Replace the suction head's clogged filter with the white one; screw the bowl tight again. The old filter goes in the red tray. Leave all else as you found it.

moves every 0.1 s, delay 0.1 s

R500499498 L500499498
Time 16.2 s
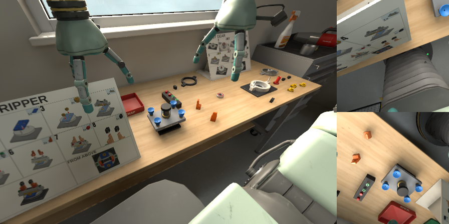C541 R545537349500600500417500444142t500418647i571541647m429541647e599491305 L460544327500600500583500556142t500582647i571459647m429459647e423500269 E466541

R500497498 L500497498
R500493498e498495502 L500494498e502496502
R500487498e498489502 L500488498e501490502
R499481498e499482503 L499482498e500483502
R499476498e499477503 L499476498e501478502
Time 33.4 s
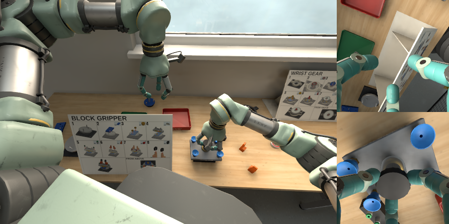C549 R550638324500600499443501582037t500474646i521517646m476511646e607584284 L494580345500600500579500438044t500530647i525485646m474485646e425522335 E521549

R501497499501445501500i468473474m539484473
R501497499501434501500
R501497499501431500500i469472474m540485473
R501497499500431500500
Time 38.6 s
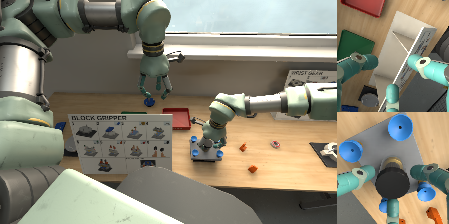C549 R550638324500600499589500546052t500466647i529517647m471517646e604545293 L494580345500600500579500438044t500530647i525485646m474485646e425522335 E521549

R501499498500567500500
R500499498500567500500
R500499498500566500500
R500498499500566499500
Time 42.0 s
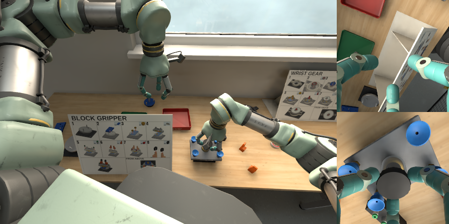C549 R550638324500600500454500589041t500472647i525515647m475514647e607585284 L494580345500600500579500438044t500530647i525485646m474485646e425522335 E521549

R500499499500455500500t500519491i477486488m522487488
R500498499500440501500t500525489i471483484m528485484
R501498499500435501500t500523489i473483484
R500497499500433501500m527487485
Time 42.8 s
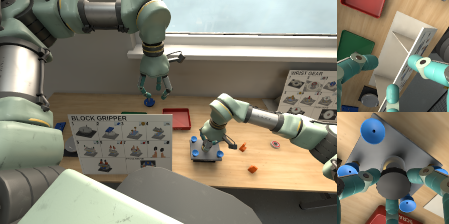C549 R550638325500600500401500485037t500474646i523515646m477512646e609573287 L494580345500600500579500438044t500530647i525485646m474485646e425522335 E521549

R500497498500434500500
R501497498500434500500m537482475
R501497498500434500500
R501497498500433500500
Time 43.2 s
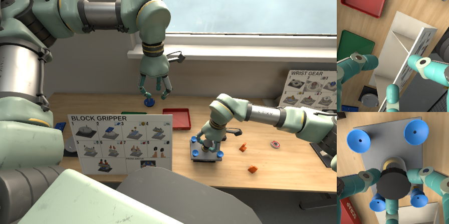C549 R550638324500600500442500418037t500474646i523515646m477512646e609565288 L494580345500600500579500438044t500530647i525485646m474485646e425522335 E521549

R501497498500433500500
R501497498500433500500
R502497498500433500500
R502497498500433500500
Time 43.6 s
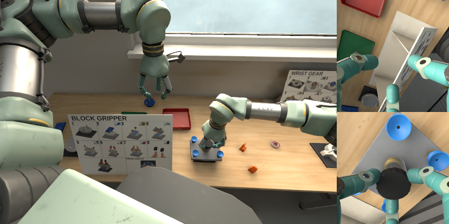C549 R550638324500600500520500402037t500474646i523515646m477512646e608558290 L494580345500600500579500438044t500530647i525485646m474485646e425522335 E521549

R502497499500434500500i465476475m537483475
R502497499500434500500
R502497499500434500500
R502497499500433500500
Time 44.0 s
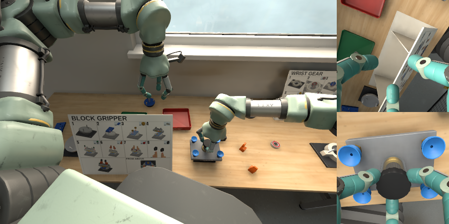C549 R550638324500600500584500446037t500474646i523514646m477512646e607552292 L494580345500600500579500438044t500530647i525485646m474485646e425522335 E521549

R502498499500433500500
R502497500500433501500
R501497500501433501500
R501497500501433500500
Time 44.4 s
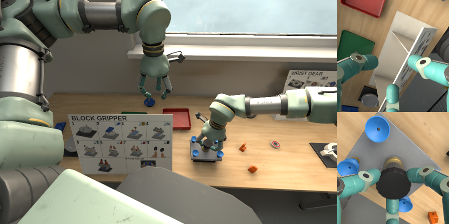C549 R550638324500600499597500524037t500474646i523514646m477512646e605547293 L494580345500600500579500438044t500530647i525485646m474485646e425522335 E521549

R501497500501433500500
R501497500500433500500
R501498500500434500500
R500497500500434500500
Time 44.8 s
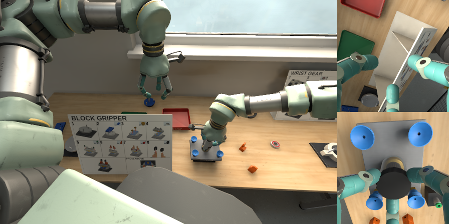C549 R550637324500600500550500587037t500474646i524514646m478512646e602542294 L494580345500600500579500438044t500530647i525485646m474485646e425522335 E521549

R500497500501433500500
R500497500501433500500
R500497499501437500500
R500497499500456500500i465476474m536483475
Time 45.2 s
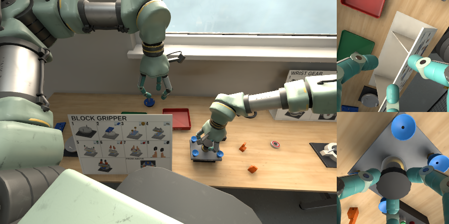C549 R550637324500600500472500596037t500474646i524514646m478513646e600538295 L494580345500600500579500438044t500530647i525485646m474485646e425522335 E521549

R500498499500477500500
Rt500525487i470479480m531486481
Rt500521490i474482484m526489485
Rm526488486
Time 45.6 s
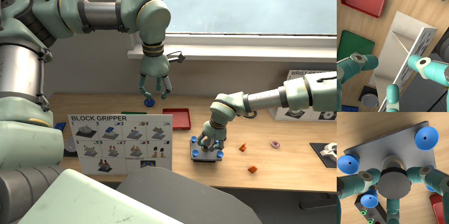C549 R550637324500600500437500578037t500474646i524513646m478513646e599537295 L494580345500600500579500438044t500530647i525485646m474485646e425522335 E521549

Ri473482484
hold
R499497498
R498497498
hold
Rt500525488i469481481m529485483
Rt500528486i466479477m532484479
Rt500530483i463477473m535482475
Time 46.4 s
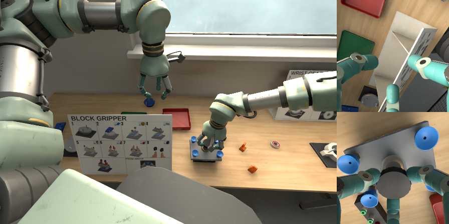C549 R550637324500600500437500578037t500474646i525513646m478513646e599537295 L494580345500600500579500438044t500530647i525485646m474485646e424522335 E521549

hold
R500499498
Rt500530484i463478474
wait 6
R499498498t500521490i472483484m526486485
R498497498500501500500t500507498i491494497m508496497
R498497498500503500500t500499500i501500500m499500500
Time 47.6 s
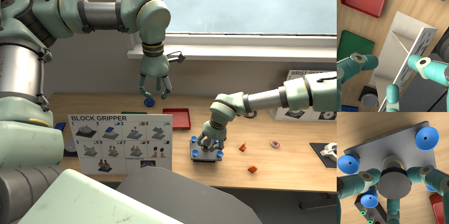C549 R550637324500600500437500578037t500474646i525514646m478513646e599537295 L494580345500600500579500438044t500530647i525485646m474485646e425522335 E521549

R498497498500508500500t500498500i502501500m499501500
R499498498500526500500t500498500i503502500m498502500
R499498498500546500500t500497500i503502500m497503500
R500499498500560500500t500496500m496503500
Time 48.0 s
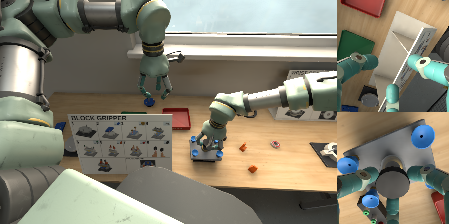C549 R550637324500600500446500584043t500471646i527514646m475515646e599537295 L494580345500600500579500438044t500530647i525485646m474485646e425522335 E521549

R501499499500565500500t500496500m495502500
R501499499500566500500i501501500m497501500
R501499499500567500500
R501499498500567500500
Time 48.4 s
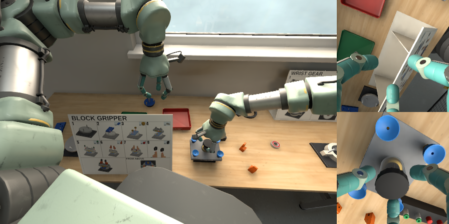C549 R550637325500600500517500598051t500466647i529516647m471517646e601540294 L494580345500600500579500438044t500530647i525485646m474485646e425522335 E521549

R501500498500567500500
R500499498500567500500
R500499498500567500500
R501498498500567500500
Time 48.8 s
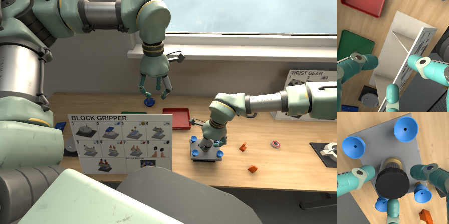C549 R550637324500600500583500555052t500466647i529517647m471517646e603544293 L494580345500600500579500438044t500530647i525485646m474485646e425522335 E521549

R501499498500566500500
R501499499500566500500
R500499499500566500500
R500499499500567500500
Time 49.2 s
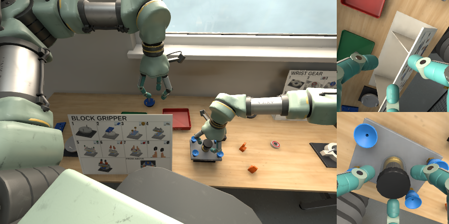C549 R550637324500600500598500478052t500466647i529517647m471517646e606549292 L494580345500600500579500438044t500530647i525485646m474485646e425522335 E521549

R500499498500567499500
R500499498500567499500
R500499498500567500500
R501499499500567500500
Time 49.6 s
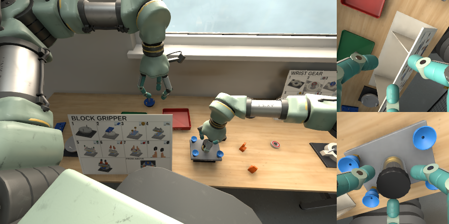C549 R550637324500600500551500414052t500466647i529517647m471517646e607555291 L494580345500600500579500438044t500530647i525485646m474485646e425522335 E521549

R501499498500566500500
R501499499500566500500
R500499498500566500500
R500499498500567500500
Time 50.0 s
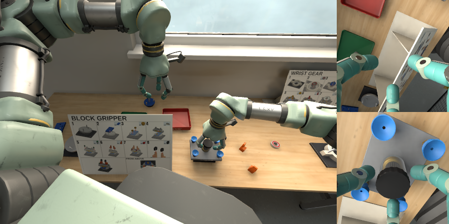C549 R550637325500600500474500404052t500466647i529517647m471517646e609561290 L494580345500600500579500438044t500530647i525485646m474485646e425522335 E521549

R500498498500567499500
R500499499500567499500
R500499499500566500500
R500499499500566500500
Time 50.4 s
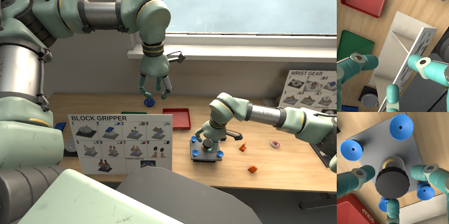C549 R550637324500600500412500453052t500466647i529517647m471517646e609568288 L494580345500600500579500438044t500530647i525485646m474485646e425522335 E521549

R501499498500566500500
R501499498500567500500
R500499498500567500500
R500499499500567500500
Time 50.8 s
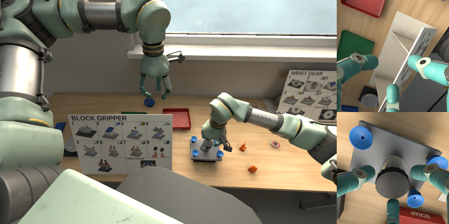C549 R550637324500600500405500531052t500466647i529517647m471517646e609576286 L494580345500600500579500438044t500530647i525485646m474485646e425522335 E521549

R500499499500563500500e493525494
R501499499500544500500
R501499498500522500500
hold
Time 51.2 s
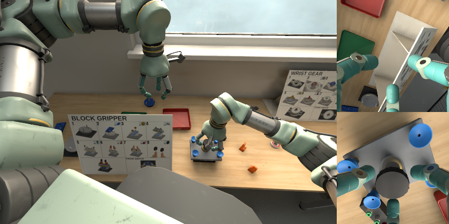C549 R550637324500600500451500587052t500466647i529517647m471517646e607584284 L494580345500600500579500438044t500530647i525485646m474485646e425522335 E521549

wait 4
R500499499
hold
hold
R501499499t500505500i496498500m504497500
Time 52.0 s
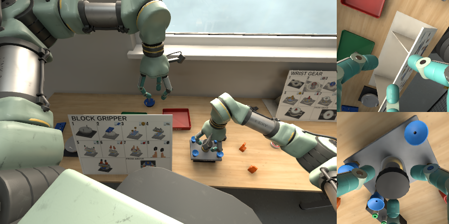C549 R550637324500600500455500589052t500466647i529517647m471517646e607585284 L494580345500600500579500438044t500530647i525485646m474485646e425522335 E521549

R501499499500499500500
Rt500505500i496498500
Rt500505500i496498500m504498500
R500499499500498500500t500501500i496498500m504498500
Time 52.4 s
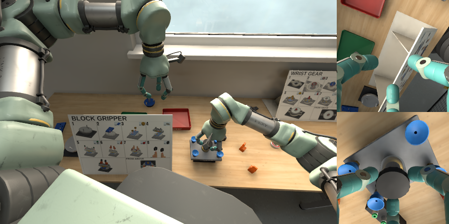C549 R550637325500600500455500589044t500471647i526515647m474515646e607584284 L494580345500600500579500438044t500530647i525485646m474485646e425522335 E521549

R500499499501493500500t500499500i498499500
R500499499501475500500t500507498i493496497m506496498
R501499498500455500500t500520492i478487489m521488490
R501498498500440500500t500531485i467480478m533482478
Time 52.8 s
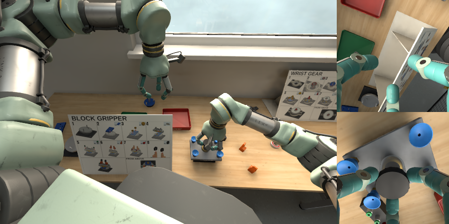C549 R550637325500600500440500580040t500472647i524514646m476513646e607584284 L494580345500600500579500438044t500530647i525485646m474485646e425522335 E521549

R501498499500434500500t500532482i464477474m536480474
R500498499500433500500t500531483
R500497499500433500500
R500497499500434500500
